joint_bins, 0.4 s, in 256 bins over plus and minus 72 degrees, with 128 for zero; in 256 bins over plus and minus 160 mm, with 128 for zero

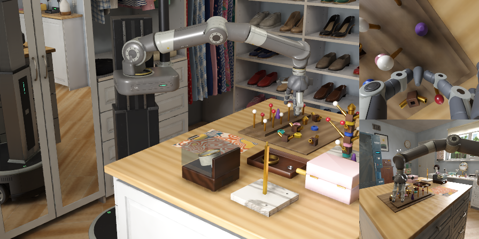R joints -57 69 31 48 -54 82 -106, 325 698 61, 0 0 -100, -96 28 0, 17, tips 0 -23 175, 30 113 166, 0 18 178, -30 113 166. Torso joints 851. Base. Camera 2324 -388 823, -91 24 -34, 26 97 -2

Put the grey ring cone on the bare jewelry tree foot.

128 126 128 128 128 130 127 4 128 128 128 128 122 132 128 128 128 128 122 132 128 128 128 128
